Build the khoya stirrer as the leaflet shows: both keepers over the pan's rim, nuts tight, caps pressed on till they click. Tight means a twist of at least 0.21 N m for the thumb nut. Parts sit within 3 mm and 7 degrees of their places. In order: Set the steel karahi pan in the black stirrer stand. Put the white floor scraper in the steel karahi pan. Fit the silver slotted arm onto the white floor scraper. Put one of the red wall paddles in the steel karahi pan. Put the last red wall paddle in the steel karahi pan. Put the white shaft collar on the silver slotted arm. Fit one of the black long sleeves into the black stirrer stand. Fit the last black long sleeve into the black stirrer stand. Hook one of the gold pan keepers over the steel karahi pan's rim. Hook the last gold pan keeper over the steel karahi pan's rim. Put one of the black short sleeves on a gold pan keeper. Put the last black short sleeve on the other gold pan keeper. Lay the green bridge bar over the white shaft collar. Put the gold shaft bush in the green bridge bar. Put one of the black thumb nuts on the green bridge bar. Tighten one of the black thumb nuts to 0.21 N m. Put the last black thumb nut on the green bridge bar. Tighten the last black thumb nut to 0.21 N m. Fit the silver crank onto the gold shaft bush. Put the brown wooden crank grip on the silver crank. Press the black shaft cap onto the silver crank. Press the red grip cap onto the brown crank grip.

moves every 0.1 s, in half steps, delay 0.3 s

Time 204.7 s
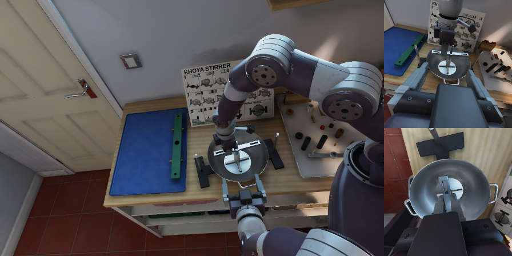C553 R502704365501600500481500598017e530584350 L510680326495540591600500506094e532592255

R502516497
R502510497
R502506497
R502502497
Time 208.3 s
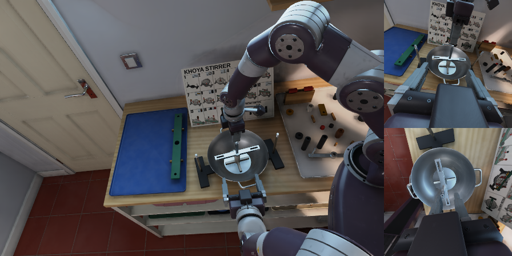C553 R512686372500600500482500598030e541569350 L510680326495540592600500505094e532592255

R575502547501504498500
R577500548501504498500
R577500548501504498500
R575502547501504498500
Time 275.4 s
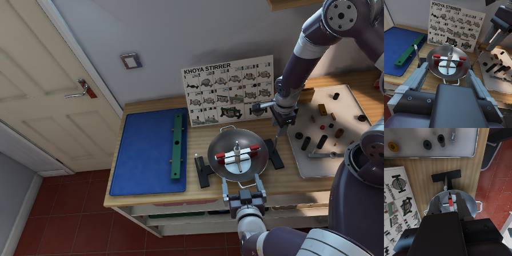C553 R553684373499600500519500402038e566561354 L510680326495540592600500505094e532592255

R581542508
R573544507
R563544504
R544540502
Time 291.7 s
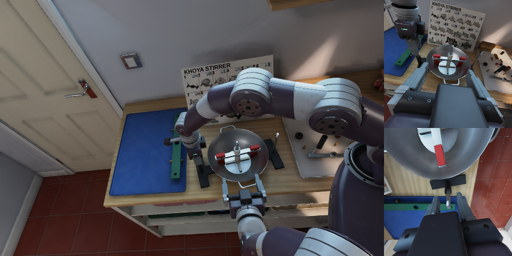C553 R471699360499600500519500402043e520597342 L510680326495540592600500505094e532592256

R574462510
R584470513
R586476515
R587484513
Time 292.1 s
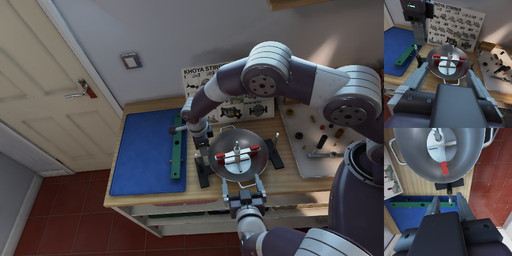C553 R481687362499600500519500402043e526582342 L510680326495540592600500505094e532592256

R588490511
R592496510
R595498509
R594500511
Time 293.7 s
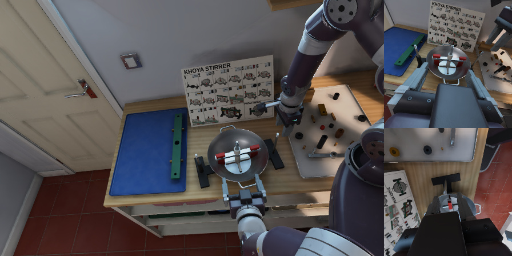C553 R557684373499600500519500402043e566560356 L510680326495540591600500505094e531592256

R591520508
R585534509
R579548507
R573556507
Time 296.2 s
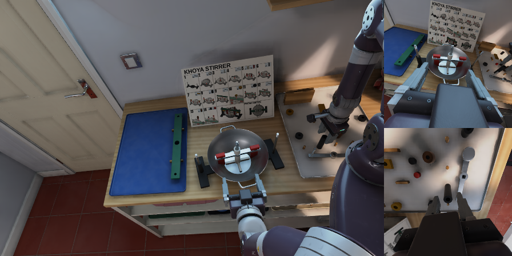C553 R602715379500600500519500402043e602587380 L510680326495540591600500505094e531592256

hold
hold
R500498497500500500460
R501498498500500500460
R501498498500500500460
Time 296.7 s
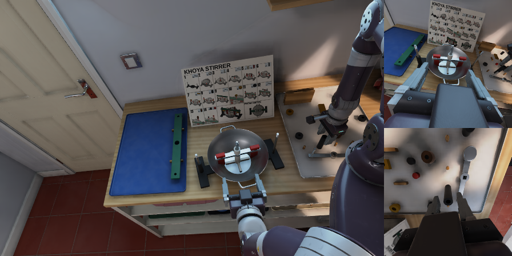C553 R602717379500600500519500402043e602590381 L510680326495540591600500505094e531592256

hold
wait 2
R500488500
R500476500
R500458497
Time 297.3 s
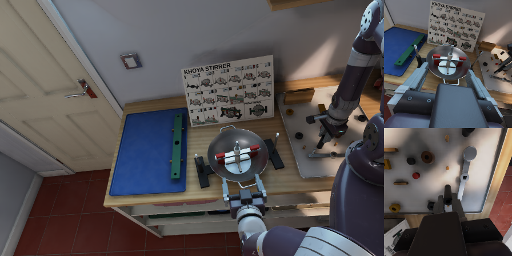C553 R602717379500600500519500402021e602590380 L510680326495540591600500505094e531592256

R498442496
R498424496
R494414495500500500500
R487412494
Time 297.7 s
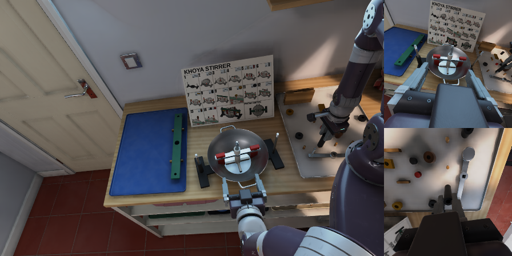C553 R602712379500600500519500402021e602585379 L510680326495540591600500505094e531592256

R475414493
R462418493
R452426493
R443436495
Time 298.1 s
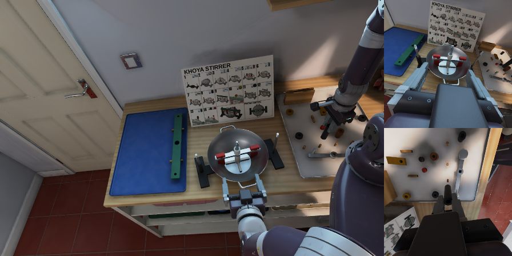C553 R600695379500600501519501402021e599568369 L510680326495540592600500505094e531592256

R433448498
R424466496
R418478493
R415482491
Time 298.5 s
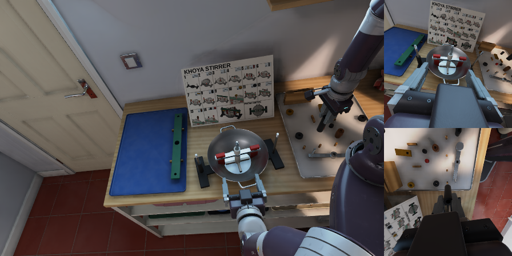C553 R591679378501600501519501402021e591555357 L510680326495540591600500506094e531592256

R415484491
R422488492
R429492492
R447494493
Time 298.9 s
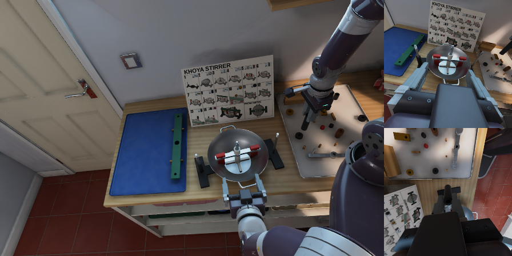C553 R574673377501600501519500402021e581551351 L510680326495540591600500506094e531592256

R459496493
R471500495
R478502495
R481502495
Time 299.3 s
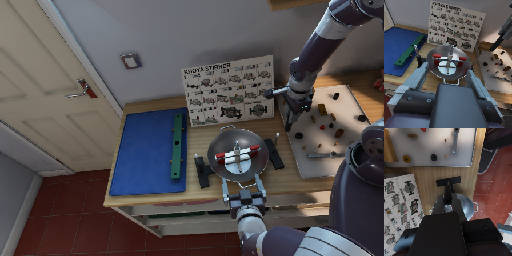C553 R559672376501600500519500402021e573551349 L510680326495540591600500506094e531592256

R484504495
R491506495
R495506496
R498506499
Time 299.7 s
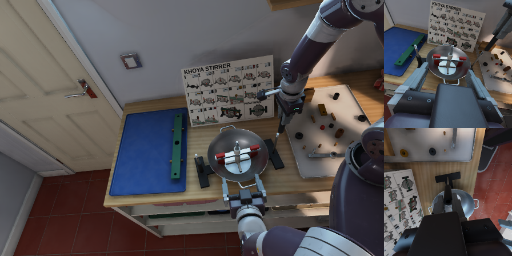C553 R554672375500600500519500402021e570552349 L510680326495540591600500506094e531592256

R501506498
R503504500
R502502497
R502500497
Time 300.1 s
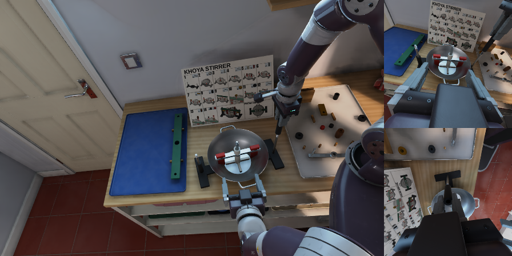C553 R552674375500600500519500402021e568553350 L510680326495540591600500505094e531592256

hold
hold
R501498496
R499500494
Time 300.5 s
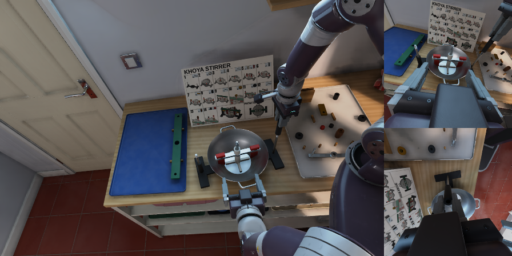C553 R552675375500600500519500402021e568554351 L510680326495540591600500505094e531592256

R500502497
R500504497
R501504498
R501504498
R502502497
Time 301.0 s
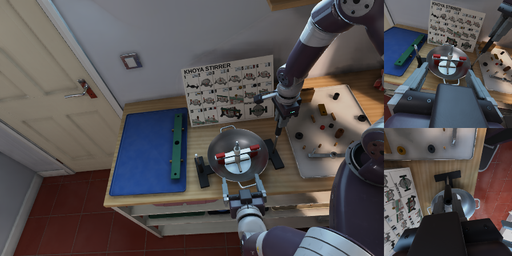C553 R552676375500600500519500402021e568554351 L510680326495540591600500505094e531592256

hold
R502500497
hold
hold
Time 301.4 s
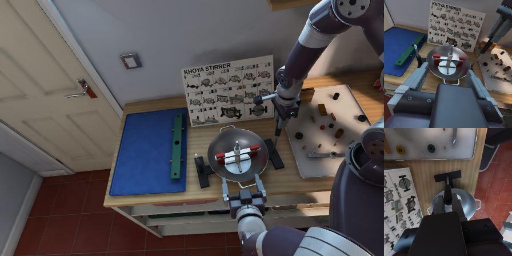C553 R552677375500600500519500402021e567555352 L510680326495540591600500505094e531592256

hold
R501502496
R501510496
R501520496
R500530497
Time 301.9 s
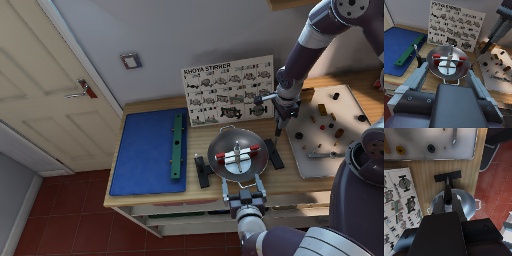C553 R552677375500600500519500402021e567555352 L510680326495540591600500505094e531592256

R501536498
R502538497
R502538497
R501538496
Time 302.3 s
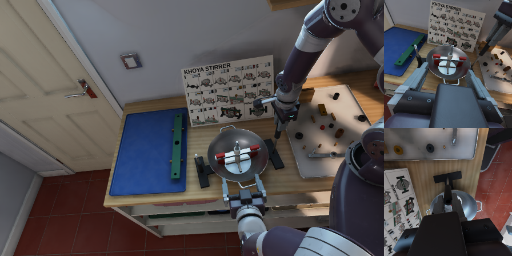C553 R552682375500600500519500402021e565559355 L510680326495540591600500505094e531592256

R501538496
R501536496
R501536496
R501536496
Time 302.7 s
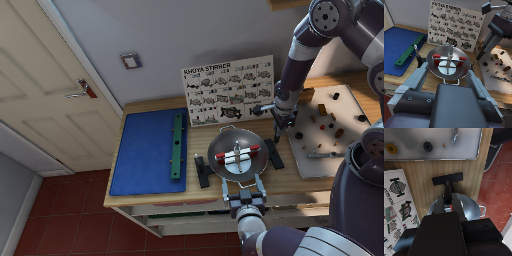C553 R552691375500600500519500402021e561566360 L510680326495540591600500505094e531592256

R501538496
R502538494
R502538494
R501536496
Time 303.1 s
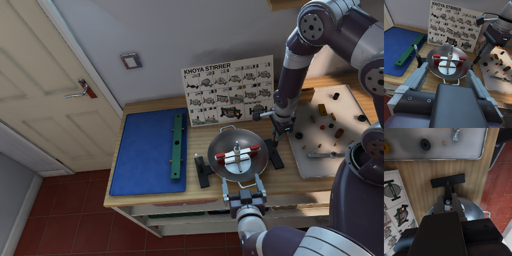C553 R552699375500600500519500402021e559573365 L510680326495540591600500505094e531592256

R501536496
R501534496
R502524497
R502514497
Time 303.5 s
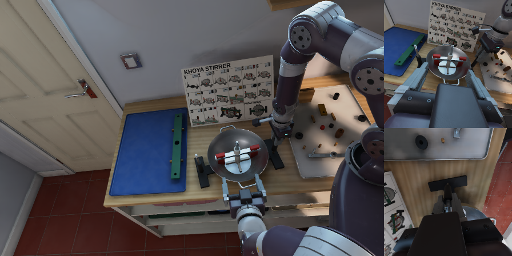C553 R552708375500600500519500402021e556581368 L510680326495540591600500505094e531592256

R500506497
hold
hold
hold
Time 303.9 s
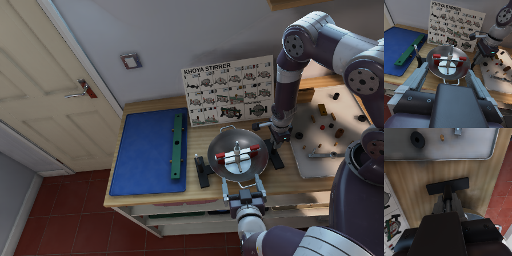C553 R552714375500600500519500402021e555587371 L510680326495540591600500505094e531592256

R501498496500500500517
hold
hold
hold
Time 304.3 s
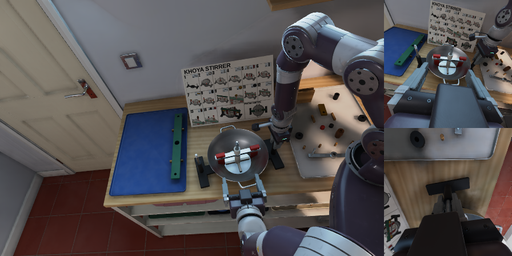C553 R552714375500600500519500402021e555587371 L510680326495540591600500505094e531592256

hold
hold
R501488498
R501476498
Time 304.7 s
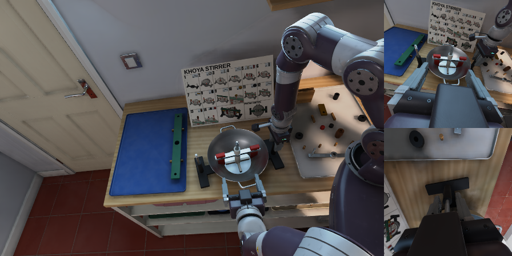C553 R552714375500600500519500402038e555587371 L510680326495540591600500505094e531592256

R501458498
R502440497
R504424498500502500500
R507420498500504500500
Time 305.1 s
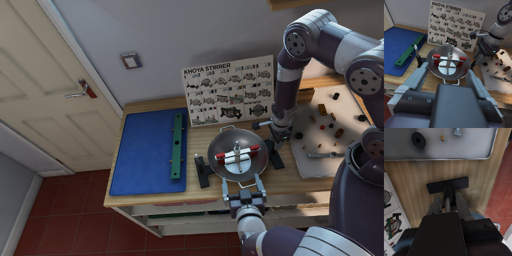C553 R552711375500600500519500402038e555585370 L510680326495540591600500505094e531592256

R520432498500510500500
R534450496500516500500
R547468496498522499500
R555480498498526499500
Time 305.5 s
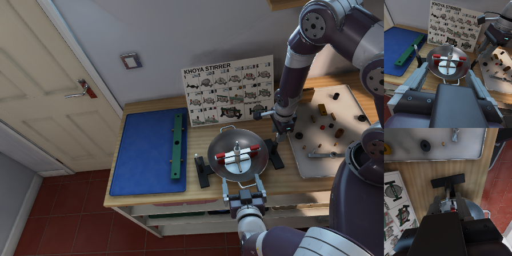C553 R553695375499600501517501401038e560571364 L510680326495540592600500505094e531592256

R561488497500530500500
R562492493500532500500
R559496493500532500500
R556500494500532500500
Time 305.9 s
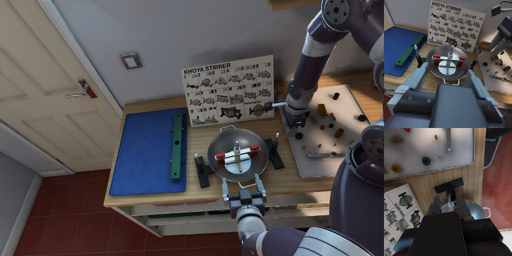C553 R563690375500600500499500400038e568564362 L510680326495540592600500505094e531592256

R553504494500532500500
R552508493500532500500
R550512492500532500500
R550512492500532500500
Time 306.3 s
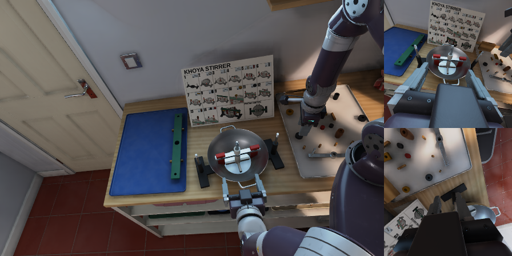C553 R575689374499600500476500403038e577563362 L510680326495540592600500505094e531592256

R550512492501532498500
R550512492501532498500
R550512492500532500500
R550510492500532500500
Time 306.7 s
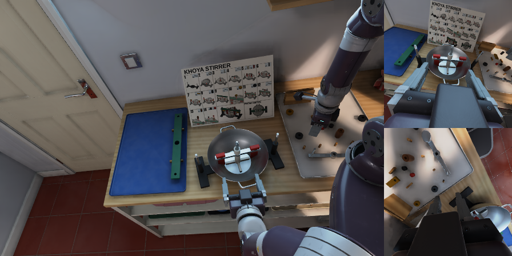C553 R585691374499600500454500411038e586565361 L510680326495540591600500505094e531592256

R549510493501532498500
R548512495500532497500
R548512495498532499500
R545510495500530500500
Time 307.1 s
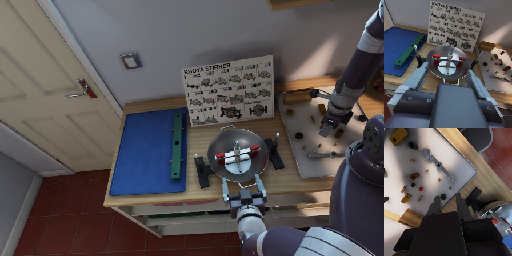C553 R596693373499600500434500425038e594567360 L510680326495540592600500505094e531592256

R529506495501520498500
R511502493
hold
hold
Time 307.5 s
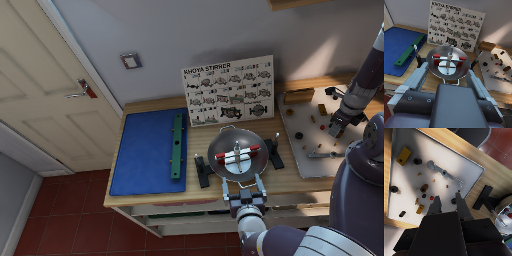C553 R605695373499600500419499441038e603569361 L510680326495540591600500505094e531592256

hold
hold
hold
R498500499
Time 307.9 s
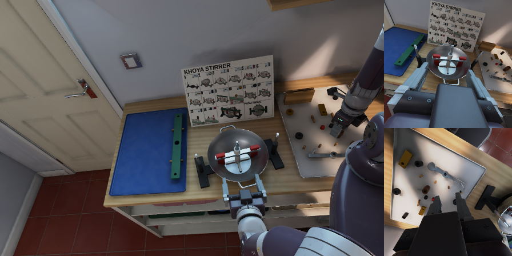C553 R606696372500600500419500442038e604569363 L510680326495540591600500505094e531592256

Re514496547
hold
hold
R520502498500514500500
R539508496500526500500
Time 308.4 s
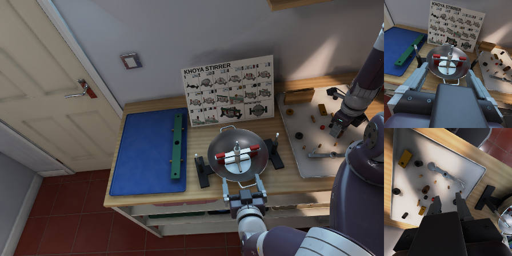C553 R606696373500600500419500442038e603569363 L510680326495540591600500505094e531592256

R549510496500530500500
R551514494500532500500
R552518493500532500500
R555522492501532498500
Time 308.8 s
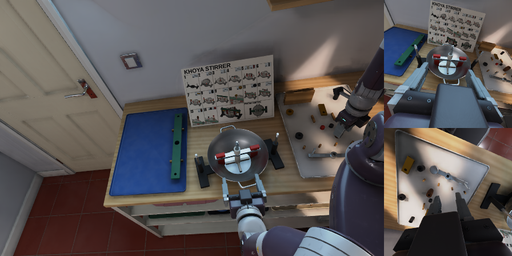C553 R611697372500600500412500452038e607570363 L510680326495540591600500505094e531592256

R556528491501532498500
R556534491501532498500
R557536492501532498500
R557536492500532500500
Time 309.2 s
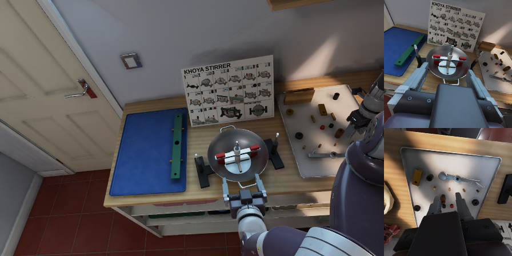C553 R622702372499600500403499474038e616574363 L510680326495540591600500505094e531592256

R557534492498532499500
R558532495500532497500
R558534495501532498500
R558532495501532498500
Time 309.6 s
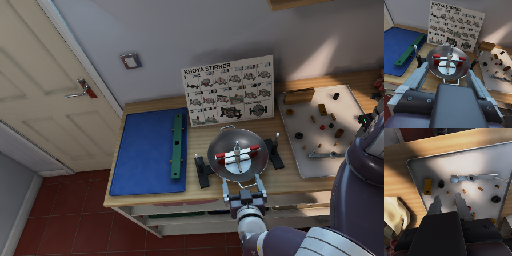C553 R635709370499600500400499498038e627582362 L510680326495540591600500505094e531592256

R551530494501526498500
R541532494500522497500
R527532498500516497500
R513530500
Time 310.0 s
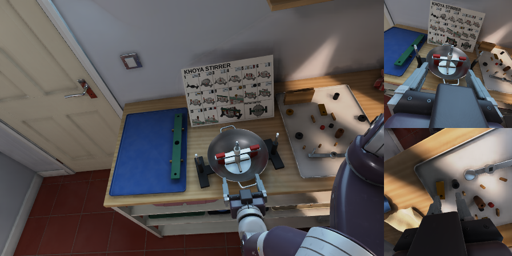C553 R647717370499600500402499521038e639589362 L510680326495540591600500505094e531592256

R504528501501502498500
R500528500500502500500
R498524499
R496520499
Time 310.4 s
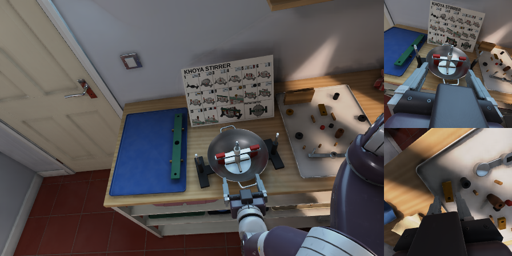C553 R652724370500600500405500530038e645596363 L510680326495540591600500505094e531592256

R497514500
R498508499
hold
hold
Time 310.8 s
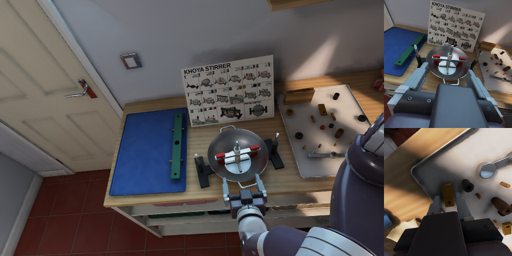C553 R652729370499600500405499531038e645602364 L510680326495540591600500505094e531592256

hold
R498500499
hold
R498500499
R501502498
